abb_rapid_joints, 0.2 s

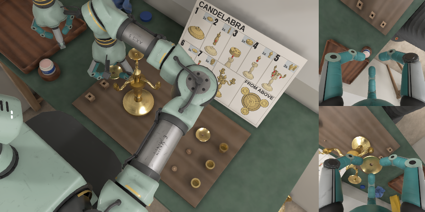R joints 97 -3 -79 94 -127 126 132, 399 104 245, 0 -1 -100, -20 98 -1, 42, tips 0 -31 135, 25 13 132, -25 13 132. L joints 127 63 -110 125 -106 112 -93, 370 305 271, 0 0 -100, -43 -90 0, 35, tips 0 25 132, 22 -12 132, -22 -12 132. Torso joints 359. Base. Camera 73 -321 1011, 38 28 -88, 64 -77 3
T_ROB_R: MoveAbsJ [96.6,-2.7,-79.0,93.7,-127.1,125.6,131.8], vmax, fine, tool0;
T_ROB_R: g_MoveTo 42.4;
T_ROB_R: Set_thumb [0.0,-30.7,134.6];
T_ROB_R: Set_index [25.0,13.3,132.2];
T_ROB_R: Set_middle [-25.2,13.4,132.2];
T_ROB_L: MoveAbsJ [126.6,62.7,-109.7,124.8,-105.8,111.9,-92.5], vmax, fine, tool0;
T_ROB_L: g_MoveTo 34.6;
T_ROB_L: Set_thumb [0.0,25.5,132.3];
T_ROB_L: Set_index [21.8,-12.5,132.5];
T_ROB_L: Set_middle [-22.0,-12.5,132.1];
Set_torso [359.1];
Set_base [0.0,0.0,0.0];

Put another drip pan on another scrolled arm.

T_ROB_R: MoveAbsJ [95.8,-2.0,-80.6,97.5,-127.9,126.5,134.1], vmax, fine, tool0;
T_ROB_R: g_MoveTo 27.9;
T_ROB_R: Set_thumb [0.0,-27.8,133.8];
T_ROB_R: Set_index [17.2,9.8,128.3];
T_ROB_R: Set_middle [-16.4,10.3,128.2];
T_ROB_L: g_MoveTo 34.4;
T_ROB_L: Set_thumb [0.0,25.7,131.6];
T_ROB_L: Set_index [21.9,-12.1,131.9];
T_ROB_L: Set_middle [-21.7,-12.7,131.8];
Set_base [-0.1,0.1,0.0];
